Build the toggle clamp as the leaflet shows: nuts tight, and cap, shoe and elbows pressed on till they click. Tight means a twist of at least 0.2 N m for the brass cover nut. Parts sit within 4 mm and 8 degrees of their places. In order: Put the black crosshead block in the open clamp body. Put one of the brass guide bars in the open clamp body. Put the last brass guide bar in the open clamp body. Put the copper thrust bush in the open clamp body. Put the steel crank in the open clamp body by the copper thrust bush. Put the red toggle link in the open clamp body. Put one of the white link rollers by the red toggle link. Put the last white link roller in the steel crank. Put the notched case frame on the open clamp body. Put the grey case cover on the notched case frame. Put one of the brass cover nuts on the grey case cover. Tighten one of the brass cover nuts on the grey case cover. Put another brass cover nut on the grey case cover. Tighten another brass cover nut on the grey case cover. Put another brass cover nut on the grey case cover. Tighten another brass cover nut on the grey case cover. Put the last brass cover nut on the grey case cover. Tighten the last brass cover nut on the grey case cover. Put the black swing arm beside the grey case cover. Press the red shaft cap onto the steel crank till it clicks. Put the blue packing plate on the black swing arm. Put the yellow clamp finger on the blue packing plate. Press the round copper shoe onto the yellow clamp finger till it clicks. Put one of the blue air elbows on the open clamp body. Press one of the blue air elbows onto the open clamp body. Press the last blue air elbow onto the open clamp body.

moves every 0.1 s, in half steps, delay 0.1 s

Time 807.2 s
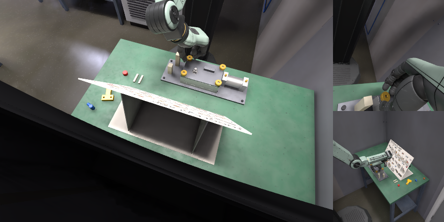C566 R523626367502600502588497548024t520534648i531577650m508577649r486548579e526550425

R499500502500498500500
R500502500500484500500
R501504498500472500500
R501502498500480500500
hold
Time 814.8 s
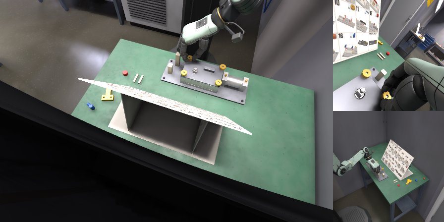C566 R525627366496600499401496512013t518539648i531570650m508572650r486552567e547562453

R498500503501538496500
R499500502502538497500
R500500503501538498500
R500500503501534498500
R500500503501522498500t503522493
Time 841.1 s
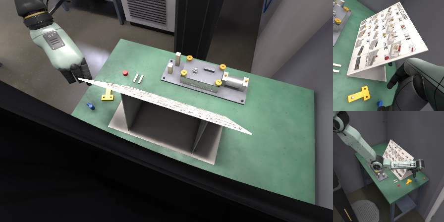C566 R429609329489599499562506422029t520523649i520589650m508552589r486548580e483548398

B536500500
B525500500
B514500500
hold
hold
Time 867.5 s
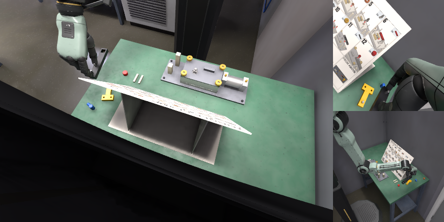C566 R436611345492600505487504401019t520530649i521583651m508554576r486551567e509560420

B455500499
B463500500
B474500500
B487500500
hold
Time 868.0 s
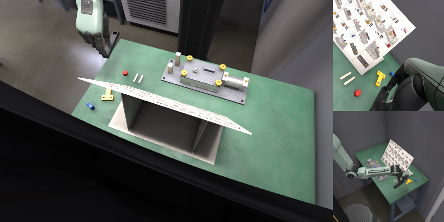C566 R443610367492600505487504401019t520530649i521583651m508554576r486551567e517560442

hold
hold
hold
hold
hold
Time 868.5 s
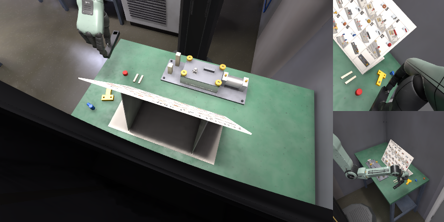C566 R443611366492600505487504401019t520530649i521583651m508554576r486551567e517560442

hold
hold
hold
hold
hold
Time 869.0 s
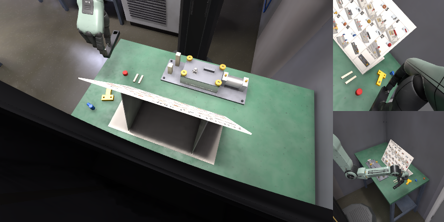C566 R443611366492600505487504401019t520530649i521583651m508554576r486551567e517560442

hold
hold
hold
hold
R507496500500504500500
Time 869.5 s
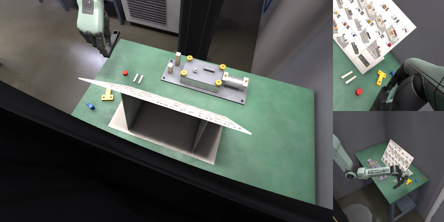C566 R443611367492600505487504401019t520530649i521583651m508554576r486551567e517560442

R513496500500508500500
R523498500502516501500
R531500498502522501500
R536500495500524503500
R538498496500526503500
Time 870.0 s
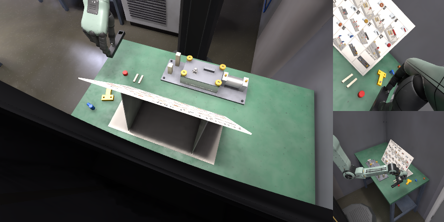C566 R448611366492599506475504403019t520530649i521583651m508554576r486551567e522561445

R538498496502528501500
R539500494500528500500
R539500494499528502500
R538500496502528501500
R538498496502528501500
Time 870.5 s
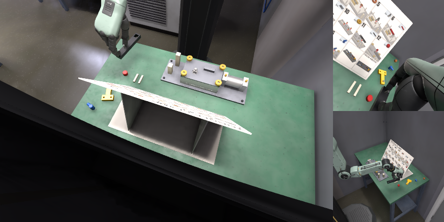C566 R458611365493599508453504412019t520531649i521583651m508554576r486551567e532563450

R540500497502528501500
R538498496500526503500
R538500496500526500500
R539500494501528498500
R539500494500528500500t502524493
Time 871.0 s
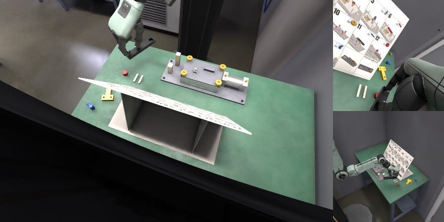C566 R469611363493599510429503430019t520531649i521583651m508554576r486551567e536563454

R539500494500528500500
R538500496501528498500
R536500495501526498500
R536500495501526498500
R538500496501528498500
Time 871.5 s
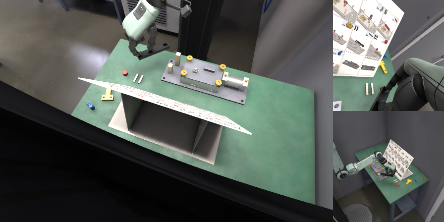C566 R479612362496599512414502449019t521531649i521583651m508554576r486551567e537563453

R539500494501528498500
R539500494501528498500
R538500496501526498500
R538500496501526498500
R539500494501528498500
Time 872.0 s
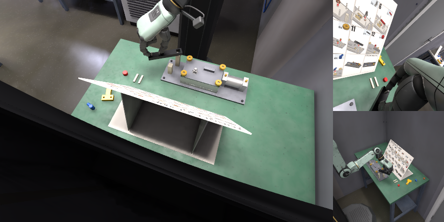C566 R491613360499599512403502476019t521531649i521583651m508554576r486551567e537563449

R536502495501528498500
R534502495501528498500
R532504497501528498500
R531506496500526497500
R531508496500526497500
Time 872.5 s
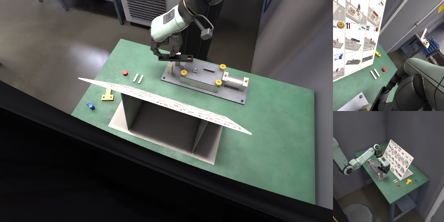C566 R500613359502599512400502501019t521531649i521583651m508554576r486551567e537562441

R528506496501524498500
R522506497501518498500
R514508498501514498500
R508506499501508498500
R503502500500504497500
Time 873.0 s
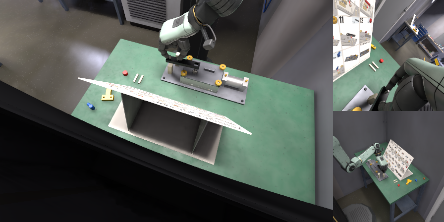C566 R507616358504599511403502523019t521531649i521583651m508554576r486551567e538561434

R501498498
R500498500
hold
hold
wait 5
R500502500497500500500
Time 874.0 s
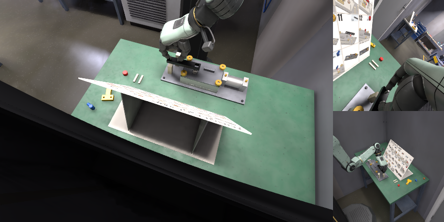C566 R508617358506599511403503526019t521531649i521583651m508554576r486551567e538561434

R502504501494500501500
R502506504494500501500
R500506503495498504500
R500506503495498504500
R500506503496500502500
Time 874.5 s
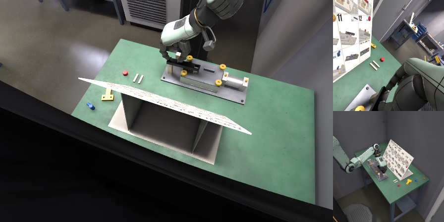C566 R508619358503600508403501525019t521531649i521583651m508554576r486551567e538561436

R499502502497500500500
hold
R500498500
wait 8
R500500500
R500502500
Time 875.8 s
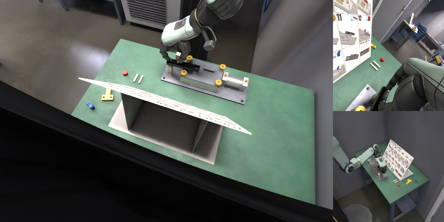C566 R508620358502600506403501525019t521531648i521583651m508554576r486551567e538562438

R500502500
R500502500
R502502501
R502502501
hold
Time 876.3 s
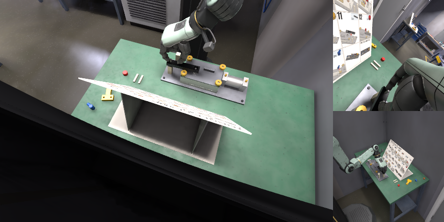C566 R508621358502600506403501525019t521531648i521583651m508554576r486551567e538562438

R500500500
hold
hold
R500500503
R500504503498502499500
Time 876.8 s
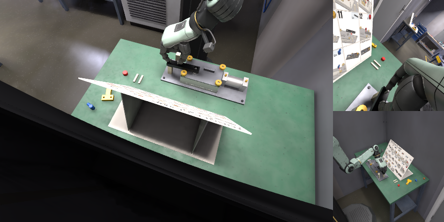C566 R508622358502600506403501525019t521531648i521583651m508554576r486551567e538562438

R500506503
R500504503500502500500
R500504503500504500500
R500504500
R500502500
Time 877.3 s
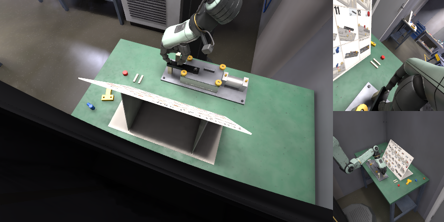C566 R508624359502600505404501527019t521531648i521583651m508554576r486551567e538562438

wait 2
Rt500512497i501487497
Rt500501500i500501500
Rt500499500
hold
Rt500499500i500501500
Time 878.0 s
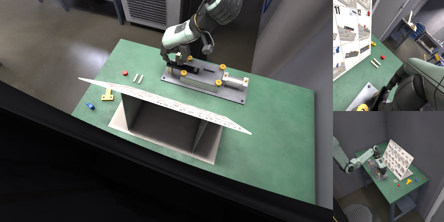C566 R509624358502600505404501527020t521530649i520584651m508554576r486551567e538562438

Rt500499500i500502500
Rt500495500i500505500m500500501r500500501
Rt499495500i499503500m500499506r500498506
Rt499497500m500498509r500499506
R500498500i499500499m500498509r500499507
